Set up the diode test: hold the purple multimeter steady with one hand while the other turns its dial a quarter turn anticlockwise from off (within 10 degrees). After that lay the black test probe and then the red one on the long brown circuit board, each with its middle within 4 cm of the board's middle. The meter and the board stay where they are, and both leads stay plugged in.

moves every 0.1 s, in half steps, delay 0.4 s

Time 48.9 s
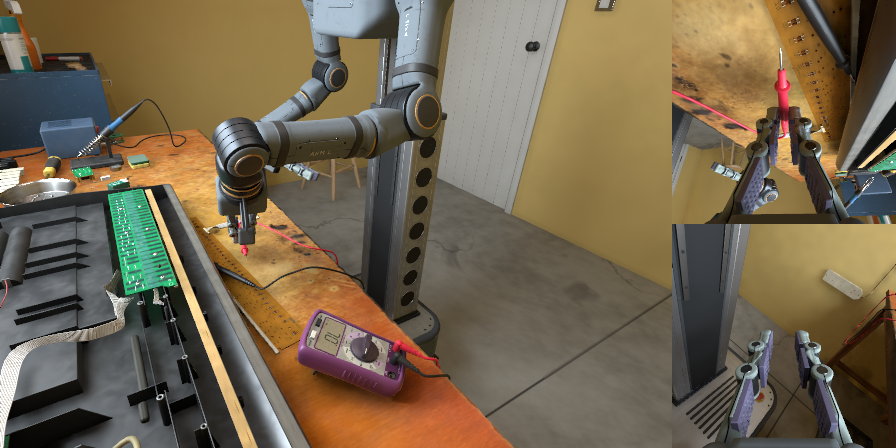C528 R484602510582526449459465416024e497544572 L457593410480587544406495467009e536541430

L489498490493470514500
L492500491494472511500
L492502491494474511500
L492504491495476509500
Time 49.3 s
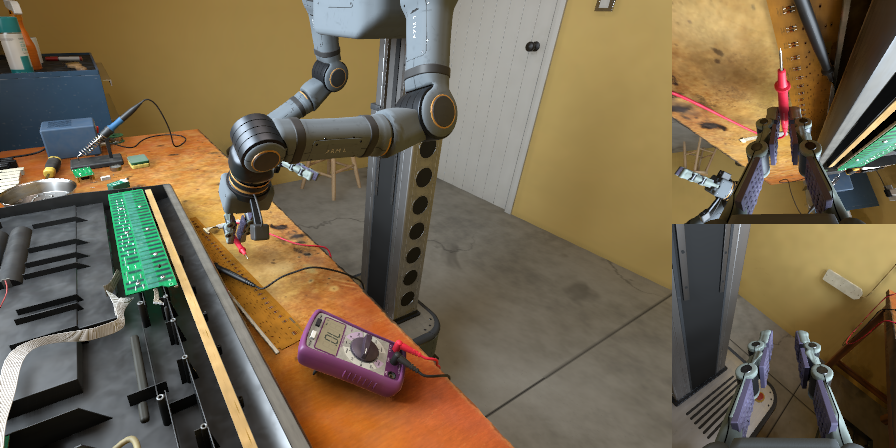C528 R484602510582526449459465416024e497544572 L455592408467587537413488452009e541541431

L492506491495480509500
L492514492496484506500
L491520495498490505500
L494520496
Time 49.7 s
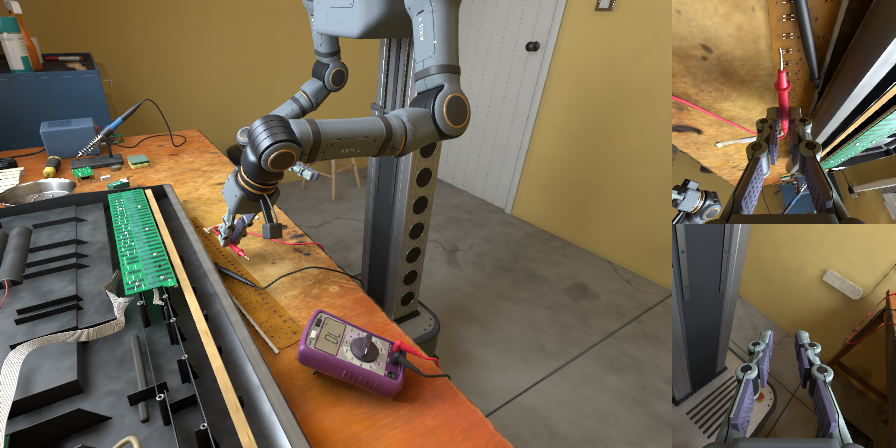C528 R484602510582526449459465416024e497544572 L453593406455585527425480438009e548542432

L494516496
L497508497
hold
hold
